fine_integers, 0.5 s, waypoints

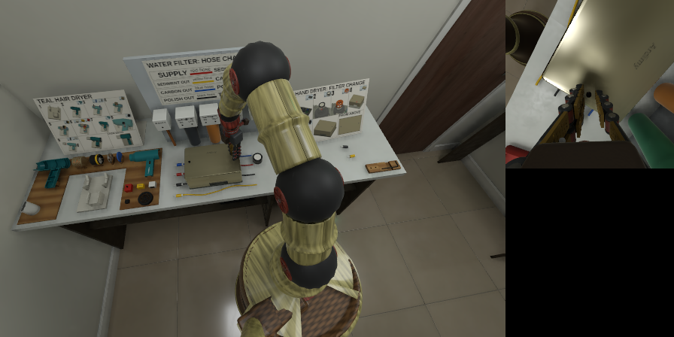R 591 -82 129, 0 1 -100, 97 24 0, 20. Head -32 59. Camera 37 155 987, 44 -27 -86, -52 -85 0
59058,-8192,12872,-19396,-24665,-59,1997,-5511,10284

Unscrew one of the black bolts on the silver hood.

58967,-8295,12862,-29515,-10714,-58,2000,-5507,10284
